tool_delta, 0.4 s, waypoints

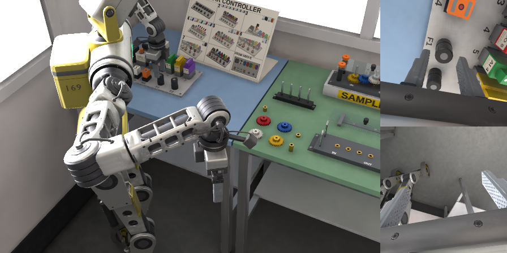R 23 880 794, 0 100 0, 11 0 -99, 110. L -173 1159 1649, 0 100 0, 43 0 90, 42. Base. Camera 1232, -3 67 75, 100 4 0

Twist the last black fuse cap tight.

R499501500 L448467455500500436500 B500500500
